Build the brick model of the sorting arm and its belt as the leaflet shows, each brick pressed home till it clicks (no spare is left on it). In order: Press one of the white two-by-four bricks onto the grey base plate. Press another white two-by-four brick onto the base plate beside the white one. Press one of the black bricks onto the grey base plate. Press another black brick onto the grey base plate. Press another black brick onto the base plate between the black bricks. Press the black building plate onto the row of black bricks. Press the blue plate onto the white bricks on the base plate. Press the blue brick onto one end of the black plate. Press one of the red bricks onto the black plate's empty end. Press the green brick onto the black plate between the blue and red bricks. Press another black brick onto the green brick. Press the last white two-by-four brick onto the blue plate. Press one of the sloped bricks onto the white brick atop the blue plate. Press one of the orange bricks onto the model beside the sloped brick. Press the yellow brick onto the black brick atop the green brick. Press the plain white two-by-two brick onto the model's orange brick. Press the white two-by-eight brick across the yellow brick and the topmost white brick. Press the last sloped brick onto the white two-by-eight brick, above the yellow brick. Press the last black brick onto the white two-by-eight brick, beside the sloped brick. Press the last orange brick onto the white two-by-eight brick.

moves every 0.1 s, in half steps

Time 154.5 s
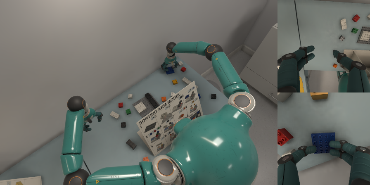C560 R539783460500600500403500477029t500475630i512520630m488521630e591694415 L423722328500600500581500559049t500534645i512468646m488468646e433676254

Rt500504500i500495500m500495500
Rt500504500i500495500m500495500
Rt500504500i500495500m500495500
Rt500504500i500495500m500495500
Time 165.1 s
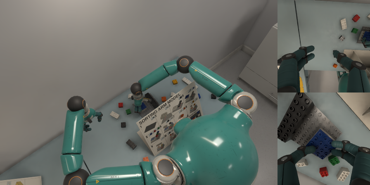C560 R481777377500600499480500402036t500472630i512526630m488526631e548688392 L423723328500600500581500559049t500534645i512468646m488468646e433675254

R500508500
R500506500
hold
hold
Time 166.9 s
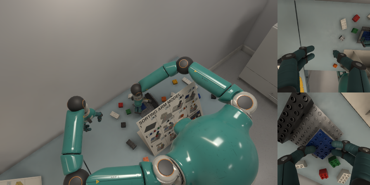C560 R481779377500600500481500402036t500472629i512526630m488526630e548690392 L423722328500600500581500559049t500534645i512468646m488468646e433675254

R500508500
hold
R500510500500500500500
hold
R500510500
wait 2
R500512500t500507498i500496500m500496500
R500516500t500510496i500493499m500493499
R500518500
R500522500m500492498
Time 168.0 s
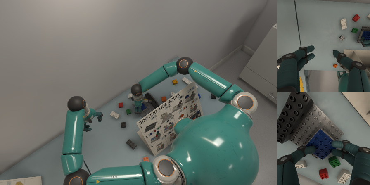C560 R481780377499600500480500402037t500472629i512526630m488526630e547690392 L424722327500600500581500559049t500534645i512468646m488468646e433675254

R500524500t500510497i500492497
R500526500i500492498
R500530500
R500532500
R500534500
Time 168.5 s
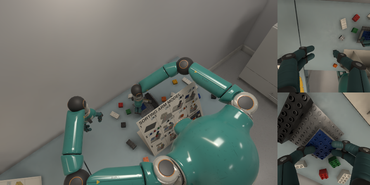C560 R481780377499600501480501402037t500471628i512525629m488525629e547690392 L424722327500600500581500559049t500534645i512468646m488468646e433675254

R500536500
hold
R500536503
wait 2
R500538503
R499540502
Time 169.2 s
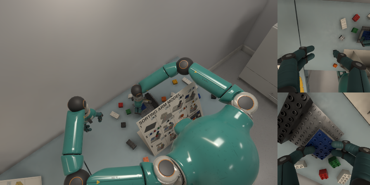C560 R481780377499600501480501402037t500471628i512525628m488525629e547690392 L424722327500600500581500559049t500534645i512468646m488468646e433675254

R500542503
R500542503
R500544503
R500546503
hold
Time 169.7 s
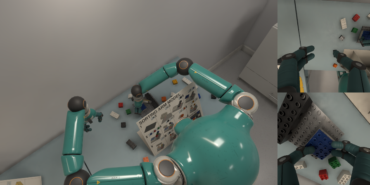C560 R481781377499600501480501402037t500470627i512525627m488525628e547691391 L424722327500600500581500559049t500534645i512468646m488468646e433675254

hold
hold
R500548503t500513498i500492500m500491499
R500550503498498499500t500514497i500491500
R495504504500500500500 L494504505
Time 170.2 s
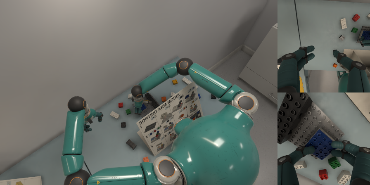C560 R481781376498600503480503402037t500470628i512525627m488525628e547691391 L424722327500600500581500559049t500534645i512468646m488468646e433675254

hold
Rm500491498
hold
hold
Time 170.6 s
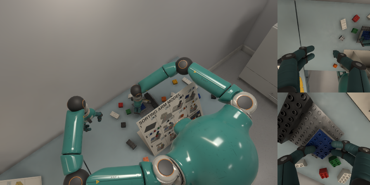C560 R480780377498600502480502402036t500472630i512525630m488525630e547690392 L423722328500600500581500559049t500534645i512468646m488468646e433675254

Rt500511495i500491497m500491497
Rt500505498i500496499m500496499
Rt500499500i500501500m500501500 L500504500
Rt500498500i500502500m500502500
Rt500498500m500503500
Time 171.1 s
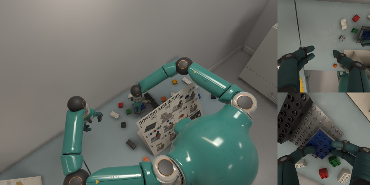C560 R480780377498600502480501402038t500471629i512526629m488525630e547690391 L423722328500600500581500559049t500534645i512468646m488468646e433675254

Rt500498500i500502500
hold
R502502501498500499500t500498501
R502496501497500498500
R499492502t500498501
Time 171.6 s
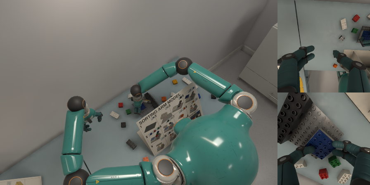C560 R480780377499600501480501402041t500469629i512527629m488528630e547690391 L423723328500600500581500559049t500534645i512468646m488468646e433675254

R497492500t500504501i500499502m500498501
R504496498498500499500t500513500i500490502m500490501
R511500498t500504499i500499501m500499500
R514502498t500500499i500499500m500499500
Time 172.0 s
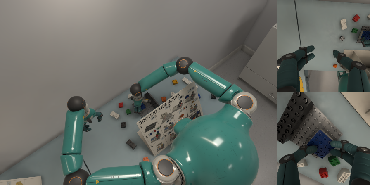C560 R481778377500600500480500402031t500476630i512523631m488523631e547689392 L423723328500600500581500559049t500534645i512468646m488468646e433675254

R511502498t500501500i500495500m500495500
R507502498t500502500i500495500m500495500
Rt500504500i500495500m500495500
Rt500504500i500497500m500497500
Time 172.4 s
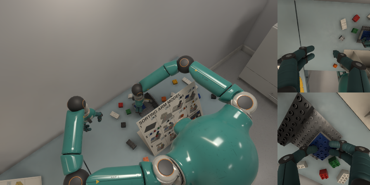C560 R483779377500600500480500402025t500477630i512519631m488519631e548689393 L423723328500600500581500559049t500534645i512468646m488468646e433675254

Rt500504500
hold
R501502498t500502499i500496499m500497499
Rt500501500i500499500m500499500
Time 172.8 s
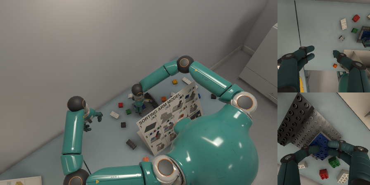C560 R483779376500600500480500402019t500481629i512517631m488517631e548689393 L423723328500600500581500559049t500534645i512468646m488468646e433675254

Rt500502499i500498499m500498499
Rt500501500i500501500m500501500
R502504501
R502508501
R502508501
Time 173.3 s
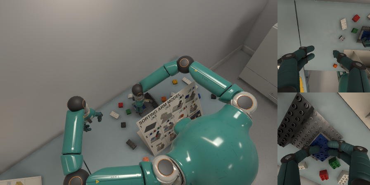C560 R483780377500600500480500402018t500482629i512517630m488517630e548689393 L423723328500600500581500559049t500534645i512468646m488468646e433675254

R502508501
Rt500502500i500498500m500498500
Rt500505500i500495500m500496501
hold
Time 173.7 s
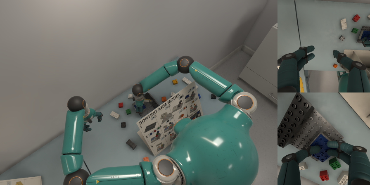C560 R483780377500600500480500402015t500483630i512515631m488515630e549689393 L423723328500600500581500559049t500534645i512468646m488468646e433675254

R501504498t500499500i500499500m500499501
Rt500502498i500498498m500498499
Rt500506496i500495497m500496497
Rt500509495i500493497m500494497
hold
R502508501t500510495i500493497
R502512501
R502514501m500493497
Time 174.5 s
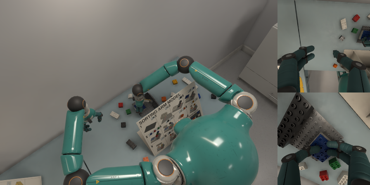C560 R483780377500600500480500402014t500483629i512515630m488515630e549690393 L423723328500600500581500559049t500534645i512468646m488468646e433675254

R502518501
R502522501
R502524501
R502528501
R502532501
R502534501
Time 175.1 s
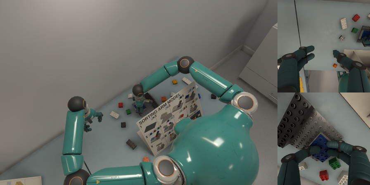C560 R483780377499600500480500402015t500483629i512515630m488515629e549690393 L424723327500600500581500559049t500534645i512468646m488468646e433675254

R501536498
R500540500
R502542501
R502542501
